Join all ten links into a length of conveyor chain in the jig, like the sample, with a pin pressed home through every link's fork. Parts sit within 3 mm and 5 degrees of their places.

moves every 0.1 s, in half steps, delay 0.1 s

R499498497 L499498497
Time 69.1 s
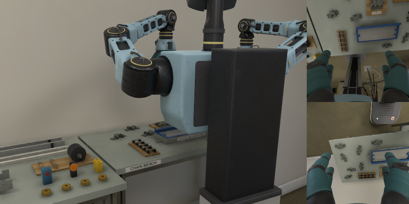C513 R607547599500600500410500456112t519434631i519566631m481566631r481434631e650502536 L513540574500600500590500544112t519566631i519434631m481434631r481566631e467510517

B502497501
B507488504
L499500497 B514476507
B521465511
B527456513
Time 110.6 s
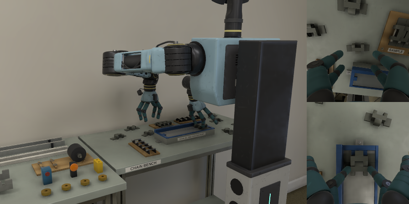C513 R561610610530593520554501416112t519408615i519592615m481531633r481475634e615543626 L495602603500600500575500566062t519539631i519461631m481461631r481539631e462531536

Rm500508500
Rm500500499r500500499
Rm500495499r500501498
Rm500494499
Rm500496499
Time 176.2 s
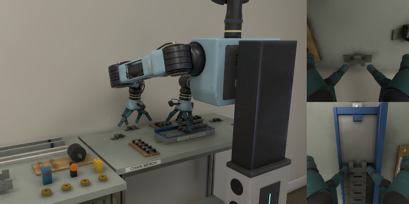C513 R533612592487599492447500585112t519408615i519592615m481527634r481471634e614558619 L475615619494599510417501444112t519592615i519409615m481470631r481530632e468543540

R504486497m500507498
R501480498m500508499
R503476499m500503501
R508468502m500500501r500499499
R520458509m500498500r500499498
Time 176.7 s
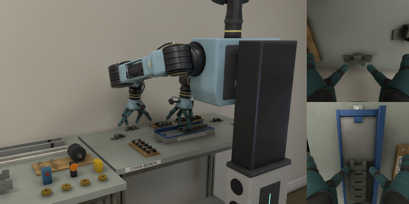C513 R534608592487599491447501585112t519408615i519592615m481534632r481471633e614557619 L475615619494599510417501444112t519592615i519409615m481470631r481530632e468543539

R541458520
R563464535501498498500
R581476544502494496500
R590486549503490495500
R591492550503488495500e590466502
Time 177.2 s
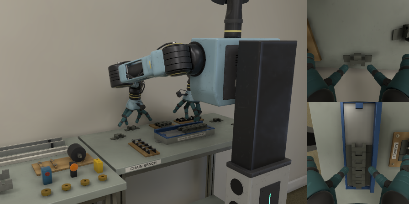C513 R543601598488599492446500584112t519408615i519592615m481532632r481471632e623553622 L475615619494599510417501444112t519592615i519409615m481470631r481530632e468543539

R591496550503488495500e589464496
R591500550503488495500e587464491
R590502549503488495500e584466484
R590506549503488495500
R590506549505490496500
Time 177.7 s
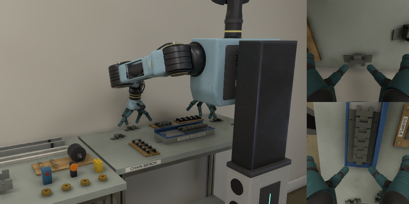C513 R564601610491599493438500579112t519408615i519592615m481532631r481471632e643546620 L475615620494599510417501444112t519592615i519409615m481470631r481530632e468543539

R590510549506490494500
R590508547506488494500
R590510549504488493500
R590510549503488495500
R587514550505488496500
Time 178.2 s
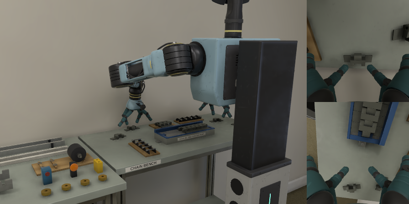C513 R584603621495600496432500573112t519408615i519592615m481532631r481471632e660538614 L475615620494599510417501444112t519592615i519409615m481470631r481530632e468543540

R587514550505488496500
R588518548505490496500
R588520548505490496500
R588524548505490496500
R582526545505490496500
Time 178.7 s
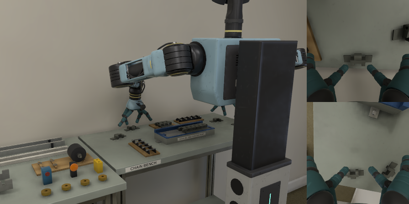C513 R601606631497600498426500568112t519408615i519592615m481532631r481471632e671530605 L475614620494599510417501444112t519592615i519409615m481470631r481530632e468543540

R570530538
R554530530
R535528519
R520520509503500499500
R506512501
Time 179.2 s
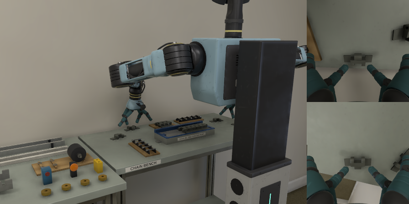C513 R615613639499600499423500564112t519408615i519592615m481532631r481470632e674527601 L475614620494599510417501444112t519592615i519409615m481470631r481530632e468543540

hold
R499500497
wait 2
R499502497
R499506497
R499512497
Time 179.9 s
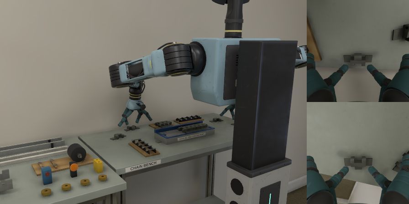C513 R616615640499600500423499564112t519408615i519592615m481532631r481470632e674527601 L475614620494599510417500444112t519592615i519409615m481470631r481530632e468543540

R500516496
R498520495
R498520495500498500500
R499518497
R499512497
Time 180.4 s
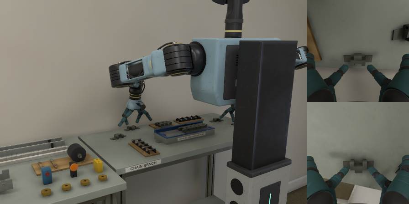C513 R616618639499600500423499564112t519408615i519592615m481532631r481470632e674529602 L475614620494599510417500444112t519592615i519409615m481470631r481530632e468543540

R499506497501500498500
hold
hold
hold
hold
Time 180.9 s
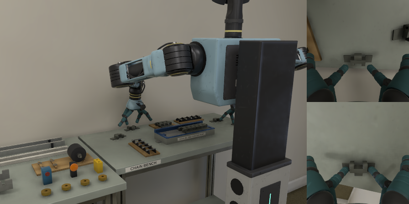C513 R616620639500600500423500564112t519408615i519592615m481532631r481470632e673530603 L475614620494599510417500444112t519592615i519409615m481470631r481530632e468543540

Rm500492500r500508500
Rm500486500r500513500
Rr500513500
Rm500485499r500514499
Rm500484497r500516497
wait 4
R499494497
R499484497
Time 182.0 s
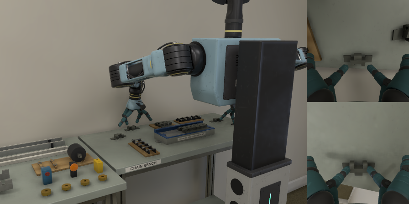C513 R616620639500600500423500564112t519408615i519592615m481528633r481475633e673530603 L475615620494599510417501444112t519592615i519409615m481470631r481530632e468543540

R497466496
R491450491
R474438481500502500500
R455432471500506500500
R434438462500508500500
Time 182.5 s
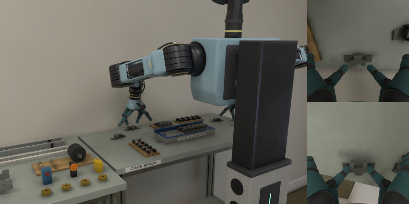C513 R614613638500600501423500564112t519408615i519592615m481528633r481475633e674527601 L475614620494599510417500444112t519592615i519409615m481470631r481530632e468543540

R422448455500510500500
R414462449500510500500
R412472445500510500500
R410480444500510500500e447536546
R409484446500510500500e438538551
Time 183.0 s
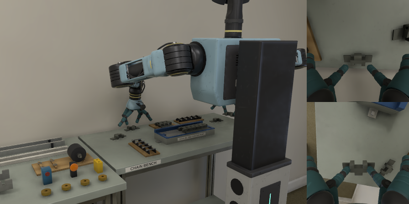C513 R600603630500600501427500569112t519408615i519592615m481528633r481475633e670531606 L475615620494599510417500444112t519592615i519409615m481470631r481530632e468543540

R409488446499510502500
R409490446499510502500
R409492446499510502500
R410494444500510500500
R410496444500510500500
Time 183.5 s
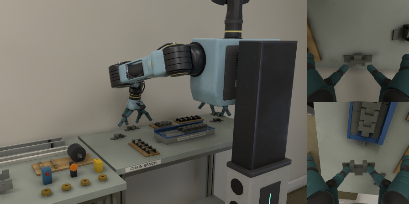C513 R581600619500600500433500574112t519408615i519592615m481528633r481475633e655540617 L475615620494599510417501444112t519592615i519409615m481470631r481530632e468543540

R410498444500510500500
R408500443500508500500
R408502443499508502500
R408502443501510503500
R408504443501510503500e394522502
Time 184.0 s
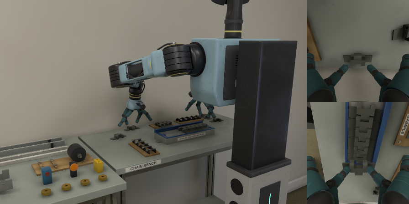C513 R559600606501600500439501579112t519408615i519592615m481528633r481475633e633549622 L475615620494599510417501444112t519592615i519409615m481470631r481530632e468543540

R410506444500510500500
R409508446500510500500
R412512448500510500500
R416516449501508503500
R427522458
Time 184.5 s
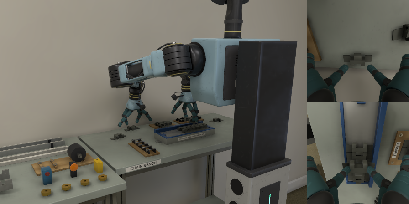C513 R539601595502600500445501584112t519408615i519592615m481528633r481475633e610554621 L475615620494599510417501444112t519592615i519409615m481470631r481530632e468543540

R443526467
R466526479
R485522490
hold
R501506498
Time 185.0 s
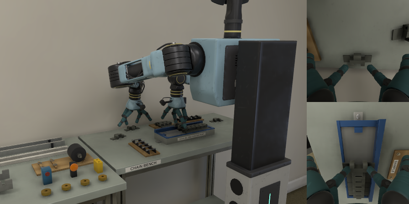C513 R527607588501600500447500585112t519408615i519592615m481528633r481475633e598557616 L475615619494599510417501444112t519592615i519409615m481470631r481530632e468543539

hold
hold
hold
hold
R504498502499500502500
R505498503
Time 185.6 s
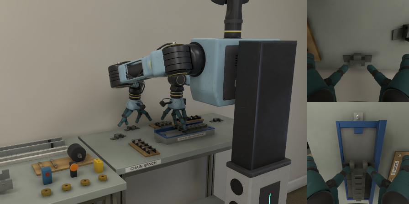C513 R527607588501600500447500585112t519408615i519592615m481528633r481475633e598557616 L475615619494599510417501444112t519592615i519409615m481470631r481530632e468543539

R506500501496502503500
hold
R503502499
R503502499
R503504499
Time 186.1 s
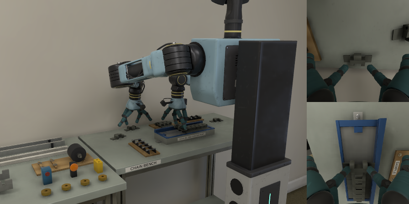C513 R528608589499600499448501585112t519408615i519592615m481528633r481475633e600557616 L475615619494599510417501444112t519592615i519409615m481470631r481530632e468543539

hold
R501504498
hold
R501504498
R503504499
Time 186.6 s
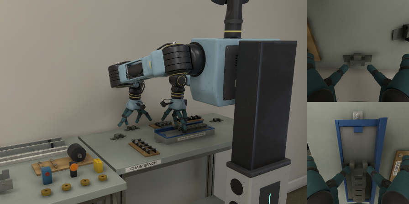C513 R528609589499600499448501585112t519408615i519592615m481528633r481475633e600558616 L475615619494599510417501444112t519592615i519409615m481470631r481530632e468543539

R503506499
R503508499
R501508498
R501508498
R501506498
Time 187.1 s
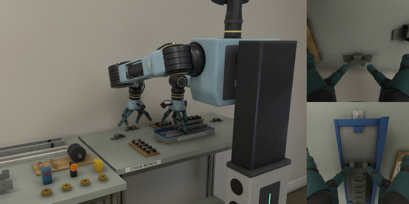C513 R528610589499600499448501585112t519408615i519592615m481528633r481475633e600558616 L475615619494599510417501444112t519592615i519409615m481470631r481530632e468543539

R503504499
R503504499
hold
R501504498
hold
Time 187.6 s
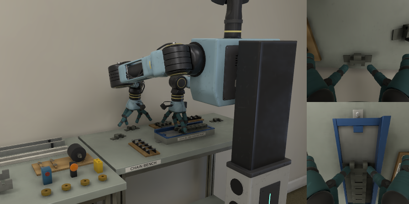C513 R528611589499600499448501585112t519408615i519592615m481528633r481475633e600559616 L475615619494599510417501444112t519592615i519409615m481470631r481530632e468543539

R501502498
R501502498
R501504498
hold
hold
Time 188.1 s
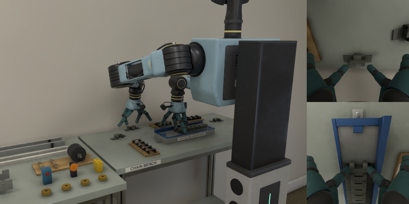C513 R528612589499600499448501585112t519408615i519592615m481528633r481475633e600559615 L475615619494599510417501444112t519592615i519409615m481470631r481530632e468543539

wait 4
Rm500508500r500495500
Rm500512500r500492500
Rm500515499r500490500
R503500499m500511499r500494500
Rm500507500r500501500
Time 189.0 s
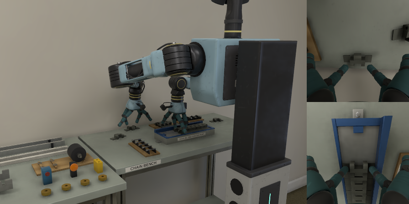C513 R528613588499600499448501585112t519408615i519592615m481535633r481468633e600559615 L475615619494599510417501444112t519592615i519409615m481470631r481530632e468543540

Rm500503500r500504500
Rm500500501r500505500
Rm500496501
Rm500494502
Rm500493501
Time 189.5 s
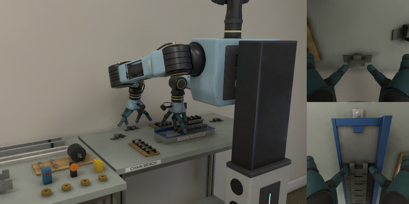C513 R528612589499600499448501585112t519408615i519592615m481534633r481471634e600559615 L475615619494599510417501444112t519592615i519409615m481470631r481530632e468543540

Rm500492501
Rm500493500
Rm500495499
Rm500498497
R502496496m500504497
R502488496m500507497
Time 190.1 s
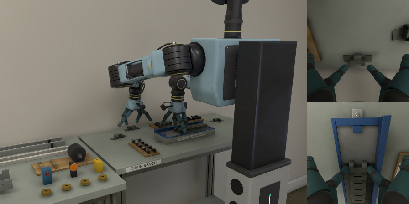C513 R528612589499600499448500585112t519408615i519592615m481528634r481472634e600559615 L475615619494599510417501444112t519592615i519409615m481470631r481530632e468543540

R502480496m500508498
R503476499m500503500r500500499
R509468505m500499501r500499499
R516460513m500498501r500499498
R531458531500496500500m500498500e529474523
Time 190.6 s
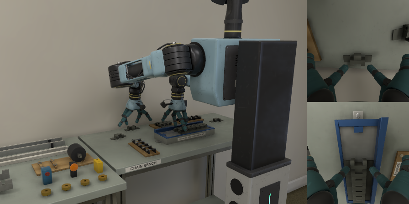C513 R528609589499600499448501585112t519408615i519592615m481535631r481472633e600558616 L475615619494599510417501444112t519592615i519409615m481470631r481530632e468543539

R547464548500490500500r500499499
R559474562500478500500
R565482569501466498500
R566490570501456498500
R566494570501452498500
